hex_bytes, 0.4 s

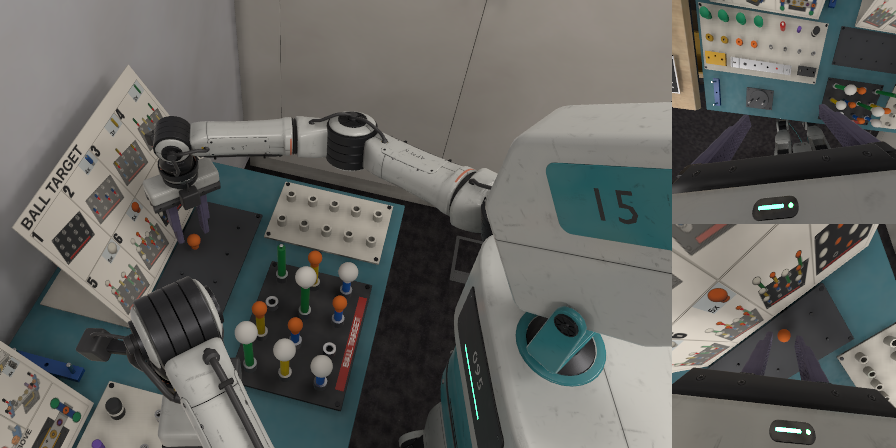R -229 1037 754, 0 100 0, 86 0 52, 42. L -105 733 251, 0 100 0, -4 0 100, 128. Camera 1949, 5 80 60, 100 -6 0

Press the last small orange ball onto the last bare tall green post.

7FE801854800800800AC3800800800800800800000
